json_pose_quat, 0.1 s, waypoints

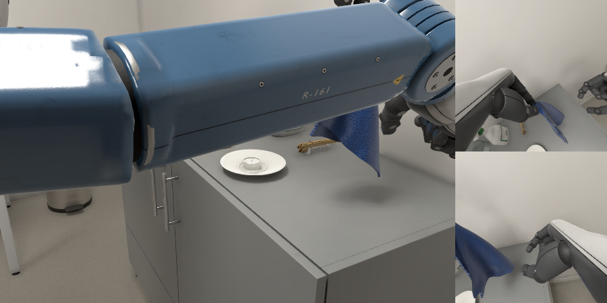R 674 -544 203, 26 69 -67, 94 -35 0, 18, tips 21 39 177, 30 94 178, 1 62 105, -16 57 94, -31 56 85. L 701 -370 356, -1 -14 -99, -100 9 0, 0, tips 22 -55 178, 24 -76 179, 9 -64 89, -14 -60 79, -31 -60 72. Camera 133 -970 412, 44 82 -37, 88 -47 0
{"right": {"position": [0.674, -0.544, 0.203], "rotation": [0.231, -0.751, -0.522, -0.333], "gripper": 0.018, "thumb": [0.021, 0.039, 0.177], "index": [0.030, 0.094, 0.178], "middle": [0.001, 0.062, 0.105], "ring": [-0.016, 0.057, 0.094], "little": [-0.031, 0.056, 0.085]}, "left": {"position": [0.701, -0.370, 0.356], "rotation": [0.049, 0.673, -0.736, 0.048], "gripper": 0.000, "thumb": [0.022, -0.055, 0.178], "index": [0.024, -0.076, 0.179], "middle": [0.009, -0.064, 0.089], "ring": [-0.014, -0.060, 0.079], "little": [-0.031, -0.060, 0.072]}}

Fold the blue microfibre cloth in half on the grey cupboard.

{"right": {"rotation": [0.229, -0.749, -0.525, -0.333], "thumb": [0.021, 0.041, 0.177], "index": [0.029, 0.096, 0.178], "middle": [0.002, 0.062, 0.106], "ring": [-0.015, 0.057, 0.094], "little": [-0.030, 0.056, 0.085]}, "left": {"rotation": [0.049, 0.675, -0.735, 0.048], "thumb": [0.022, -0.074, 0.172], "index": [0.026, -0.058, 0.173], "middle": [0.009, -0.063, 0.090], "ring": [-0.014, -0.060, 0.080], "little": [-0.030, -0.059, 0.072]}}
